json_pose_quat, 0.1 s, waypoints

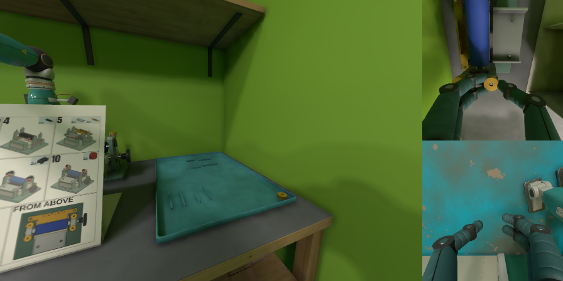R -83 -337 347, 0 0 -100, 34 94 0, 33, tips 0 -26 146, 12 24 147, -12 24 147. L 112 775 972, 0 0 -100, -40 -92 0, 14, tips 0 16 144, 12 -17 146, -12 -14 146. Base. Head 46 11. Camera 170 67 1047, 68 70 -19, 72 -70 0
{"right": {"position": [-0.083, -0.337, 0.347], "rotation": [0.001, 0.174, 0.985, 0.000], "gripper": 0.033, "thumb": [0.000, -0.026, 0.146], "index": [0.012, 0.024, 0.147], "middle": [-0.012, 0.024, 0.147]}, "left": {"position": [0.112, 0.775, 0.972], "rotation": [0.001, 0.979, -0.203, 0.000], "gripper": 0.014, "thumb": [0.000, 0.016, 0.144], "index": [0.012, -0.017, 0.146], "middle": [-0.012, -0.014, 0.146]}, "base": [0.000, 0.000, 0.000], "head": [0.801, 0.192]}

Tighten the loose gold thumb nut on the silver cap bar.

{"right": {"position": [-0.083, -0.336, 0.347], "rotation": [0.001, 0.174, 0.985, -0.001]}, "left": {"position": [0.113, 0.775, 0.973], "rotation": [0.000, 0.980, -0.200, 0.000], "gripper": 0.002, "thumb": [0.000, 0.017, 0.144], "index": [0.012, -0.018, 0.146], "middle": [-0.012, -0.015, 0.146]}, "base": [0.000, 0.000, 0.001], "head": [0.801, 0.176]}
